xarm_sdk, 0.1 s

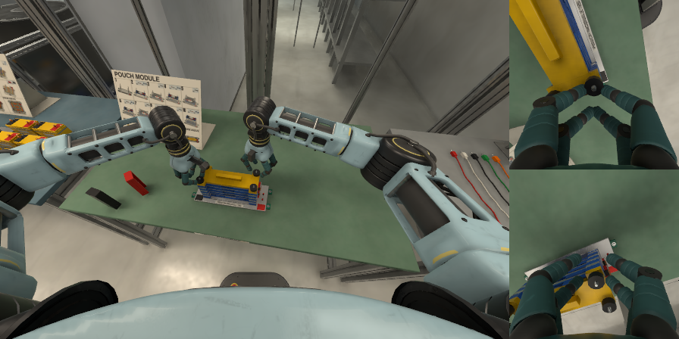R 480 -11 138, 0 0 -100, -53 -85 0, 33, tips 19 -25 131, 19 25 131, -19 25 131, -19 -24 131. L 445 209 136, 0 0 -100, -86 51 0, 15, tips 19 15 129, 19 -16 130, -19 -5 130, -19 4 131. Base. Head 0 54. Camera 129 4 622, 58 0 -82, 0 -100 0
right.set_servo_cartesian([480.1, -10.5, 138.3, 179.7, -0.1, -31.9])
right.set_gripper_position(251)
right.move_thumb(18.7, -24.6, 131.2)
right.move_index(18.6, 24.6, 131.0)
right.move_middle(-18.6, 25.0, 131.0)
right.move_ring(-18.6, -24.3, 131.1)
left.set_servo_cartesian([444.9, 209.3, 135.8, 179.9, 0.1, -121.0])
left.set_gripper_position(115)
left.move_thumb(18.5, 15.3, 129.0)
left.move_index(18.6, -16.0, 130.3)
left.move_middle(-18.6, -5.3, 130.2)
left.move_ring(-18.6, 3.9, 130.7)
base.move(0.0, 0.0, 0.0)
head.move(0.1, 54.4)

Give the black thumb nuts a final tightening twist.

right.set_servo_cartesian([479.1, -11.7, 138.8, 179.9, -0.1, -31.9])
right.set_gripper_position(252)
right.move_thumb(18.6, -24.3, 131.5)
right.move_index(18.6, 24.4, 131.4)
right.move_middle(-18.6, 25.1, 131.1)
right.move_ring(-18.6, -24.2, 131.2)
left.set_servo_cartesian([444.3, 205.4, 136.9, 179.9, 0.1, -125.7])
left.set_gripper_position(0)
left.move_thumb(18.5, -9.9, 115.4)
left.move_index(19.1, 23.5, 103.0)
left.move_middle(-18.6, 31.2, 99.4)
left.move_ring(-18.6, -34.4, 97.6)
base.move(0.0, -0.1, 0.0)
